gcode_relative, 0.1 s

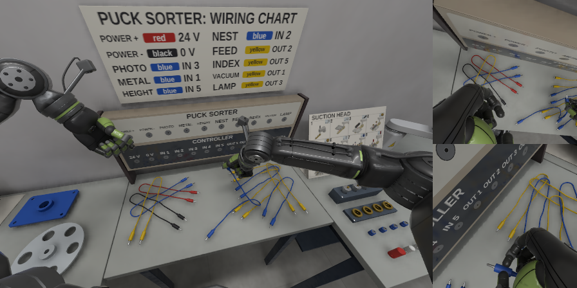R 486 71 155, 0 72 -69, 60 -55 -58, 1, tips 18 34 107, 18 56 108, 6 45 63, -10 43 56, -22 42 51. L 351 300 331, -5 -87 -49, -37 -44 82, 13, tips 17 -27 107, 17 -67 108, 6 -43 74, -10 -40 66, -22 -39 60. Base. Head 13 40. Camera 106 22 598, 74 17 -64, 23 -97 0

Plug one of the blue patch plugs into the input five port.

T1 G91 G1 X10.9 Y4.5 Z-4.7 A1.0 B0.8 C-5.7 S0.0
T2 G91 G1 X0.0 Y0.0 Z0.0 A0.0 B0.0 C0.0 S13.0
